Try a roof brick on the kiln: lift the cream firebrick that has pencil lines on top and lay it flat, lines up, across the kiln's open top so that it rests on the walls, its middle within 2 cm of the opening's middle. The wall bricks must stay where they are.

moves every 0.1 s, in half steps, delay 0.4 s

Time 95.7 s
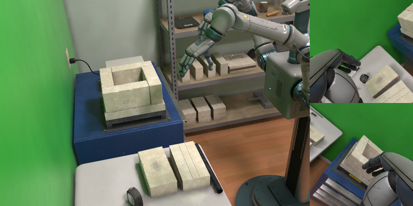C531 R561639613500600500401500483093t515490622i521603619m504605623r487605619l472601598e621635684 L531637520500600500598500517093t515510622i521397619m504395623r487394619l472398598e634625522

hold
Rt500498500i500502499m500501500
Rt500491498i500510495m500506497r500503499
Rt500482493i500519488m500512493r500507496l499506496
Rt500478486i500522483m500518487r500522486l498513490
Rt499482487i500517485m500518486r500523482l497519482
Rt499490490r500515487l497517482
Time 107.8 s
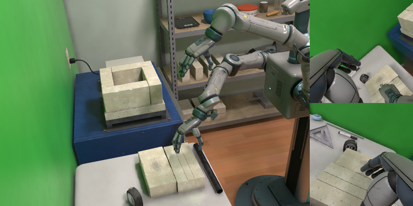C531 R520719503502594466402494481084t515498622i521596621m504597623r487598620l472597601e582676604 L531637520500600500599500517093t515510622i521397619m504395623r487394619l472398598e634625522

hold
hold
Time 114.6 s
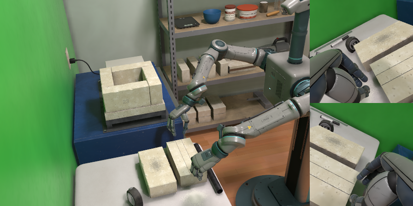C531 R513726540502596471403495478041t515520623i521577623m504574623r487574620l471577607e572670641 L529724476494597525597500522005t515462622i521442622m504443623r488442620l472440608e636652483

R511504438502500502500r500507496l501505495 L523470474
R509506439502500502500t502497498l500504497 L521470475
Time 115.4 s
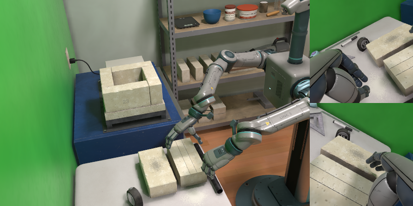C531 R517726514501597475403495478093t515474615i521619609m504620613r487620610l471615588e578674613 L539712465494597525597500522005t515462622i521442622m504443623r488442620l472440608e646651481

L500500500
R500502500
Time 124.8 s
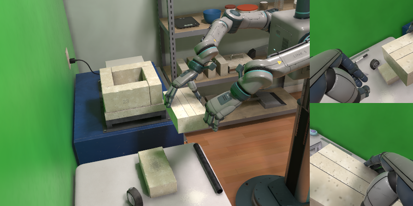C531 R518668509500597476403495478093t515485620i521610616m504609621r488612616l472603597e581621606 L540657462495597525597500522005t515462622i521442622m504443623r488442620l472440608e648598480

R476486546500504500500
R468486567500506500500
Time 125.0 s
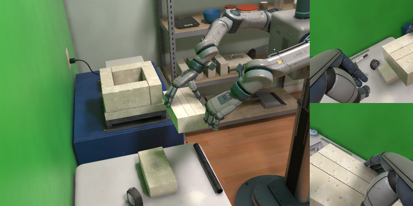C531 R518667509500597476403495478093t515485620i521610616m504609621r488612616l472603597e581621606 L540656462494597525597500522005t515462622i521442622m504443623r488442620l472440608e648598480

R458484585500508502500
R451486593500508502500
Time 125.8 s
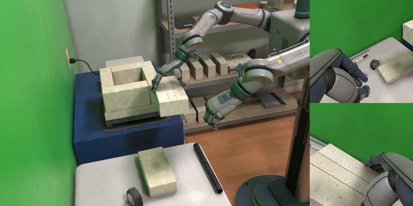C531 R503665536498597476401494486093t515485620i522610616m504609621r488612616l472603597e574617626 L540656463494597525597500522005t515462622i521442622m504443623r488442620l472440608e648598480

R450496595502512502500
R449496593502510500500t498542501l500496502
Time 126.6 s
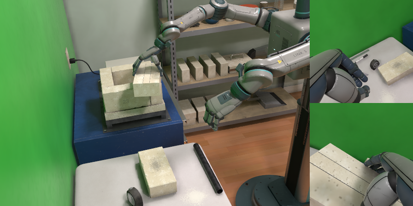C531 R480666578493597478400493503093t515485620i521610616m504609621r487612616l472601598e572617647 L540656462494597525597500522005t515462622i521442622m504443623r488442620l472440608e648598480

R451496593
R450498589
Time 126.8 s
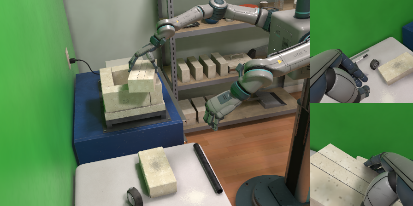C531 R475666586492597478400493506093t515485620i521610616m504609621r487612616l472602598e572619651 L540656463494597525597500522005t515462622i521442622m504443623r488442620l472440608e648598480

R454508580t498541502r500491503l499497502
R464520566
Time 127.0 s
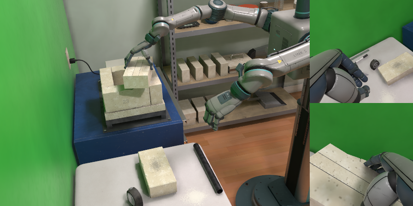C531 R468666599492597478400494507093t515485620i521610616m504609621r487612616l472603597e572621653 L540656463494597525597500522005t515462622i521442622m504443623r488442620l472440608e648598480

R476526540
R490524519i500473506r500493503l500497502
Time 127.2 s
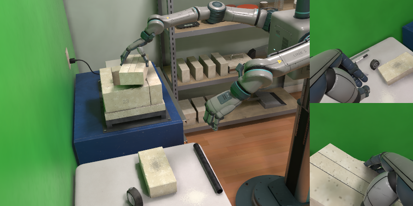C531 R462666609492597478400494507093t515485620i521610616m504609621r487612616l472603598e571623654 L540656463495597525597500522005t515462622i521442622m504443623r488442620l472440608e648598480

R499520504
R500514502
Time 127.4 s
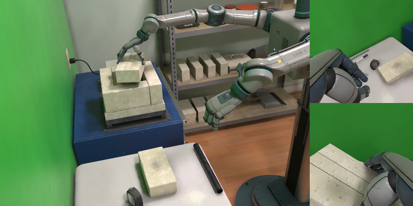C531 R457668617492597478400494507093t515485620i521610616m504609621r487612616l472602598e570627651 L540656463495597525597500522005t515462622i521442622m504443623r488442620l472440608e648598480

R502510500
R502508498500500500500
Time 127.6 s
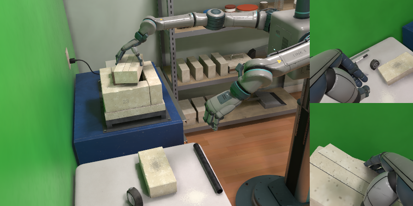C531 R455671621492597478400494507093t515485620i521609616m504608621r487611616l472601599e569631647 L540656463495597525597500522005t515462622i521442622m504443623r488442620l472440608e648598480

hold
hold
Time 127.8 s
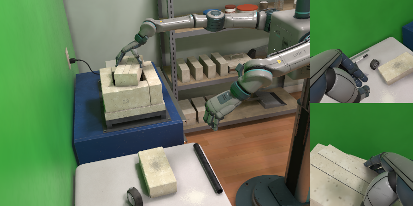C531 R455675621492597478400493507093t515484620i521609616m504608621r487612616l472601599e569632646 L540656462495597525597500522005t515462622i521442622m504443623r488442620l472440608e648598480

R500512500t499531504i500482505m501488502r500494502
R500510500t499508502i500495502m500496501r500498501l500499500
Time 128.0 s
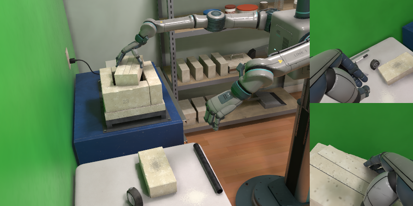C531 R455675621492597479400493507093t515485620i521609616m504608621r487612616l472601599e569633645 L541656462494597525597500522005t515462622i521442622m504443623r488442620l472440608e648598480

R500508498t500499499i500501499m500501499r500501499l500501499
R500504498t500497498i500503498m500503498r500504498l500502499
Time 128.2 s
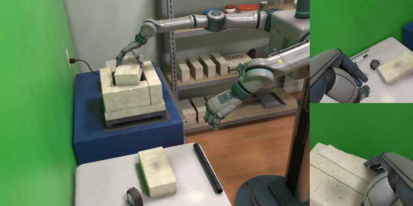C531 R455675621492597479400493507093t515484620i521609616m504608621r487612616l472601599e569633645 L540656463494597525597500522005t515462622i521442622m504443623r488442620l472440608e648598480

R500492498t500495497i500505497m500505497r500503497l499506496
R502476500t502488493i500511491m500510492r500510492l498515487
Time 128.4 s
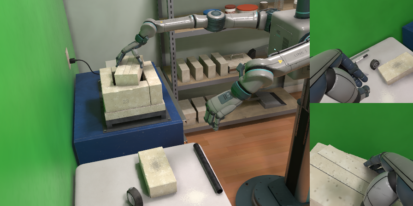C531 R455675621492597479400493507093t515484620i522609616m504609621r488612616l472601599e569633645 L541656462494597525597500522005t515462622i521442622m504443623r488442620l472440608e648598480

R506456501t500490493i500509493m500511492r500507495
R513444503t499496496i500505495m500507494r500506496l499508493
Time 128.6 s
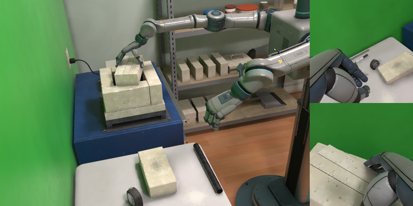C531 R455675621491597479401493507093t515483619i522611615m504610620r487613615l473602598e569633646 L540656463494597525597500522005t515462622i521442622m504443623r488442620l472440608e648598480

R528446508t499500499i500501499m500503498
R544458513
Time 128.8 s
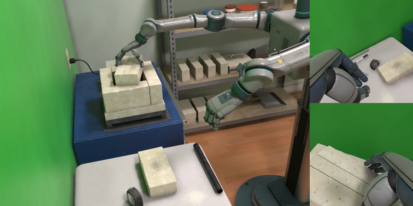C531 R455674621491597479401493507093t515481618i522613614m504612619r487615614l472604597e569632645 L540656463494597525597500522005t515462622i521442622m504443623r488442620l472440608e648598480

R555466516
R569470517e541456593
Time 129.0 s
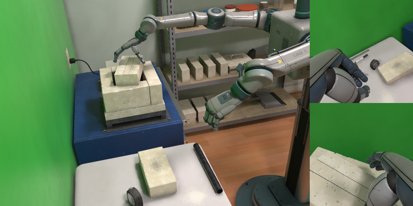C531 R455670621491597479401493507093t516471614i522620608m504619614r487621609l471615588e569630647 L540656462494597525597500522005t515462622i521442622m504443623r488442620l472440608e648598480

R584472520e552458595
R591474523
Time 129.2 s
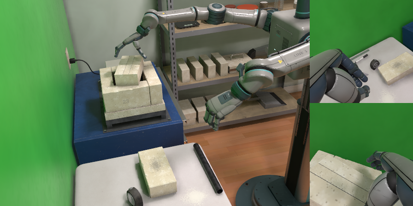C531 R458664622491597479401493507093t515472612i522621607m504622611r487623608l471617586e571626653 L540656462494597525597500522005t515462622i521442622m504443623r488442620l472440608e648598480

R589476521
R569482517
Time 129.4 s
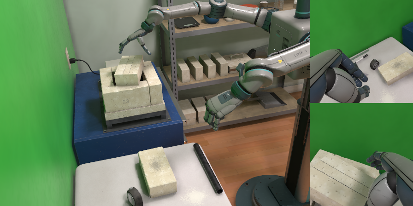C531 R466659624491597479401492507093t515472613i522621607m504622612r487623608l471617586e574621664 L540656463494597525597500522005t515462622i521442622m504443623r488442620l472440608e648598480

R548490512
R524496505
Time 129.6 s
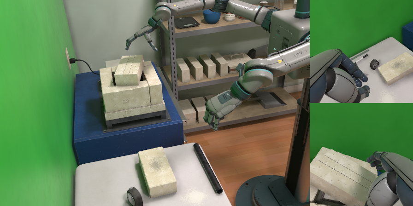C531 R475656626491597479401492507093t515472613i522621607m504622612r487623608l471617586e580616675 L540656463494597525598500522005t515462622i521442622m504443623r488442620l472440608e648598480

R506498501
hold
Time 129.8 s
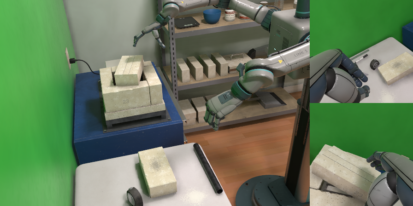C531 R485653628490597479401492507093t515471613i522621607m504622612r487623608l471617586e586614683 L541656463494597525598500522005t515462622i521442622m504443623r488442620l472440608e648598480

hold
hold
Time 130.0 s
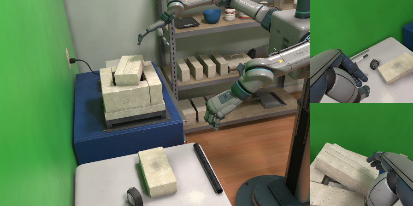C531 R489652629491597478401492507093t515471613i522621607m504622612r487623608l471617586e590614688 L541656463494597525597500522005t515462622i521442622m504443623r488442620l472440608e648598480

hold
hold
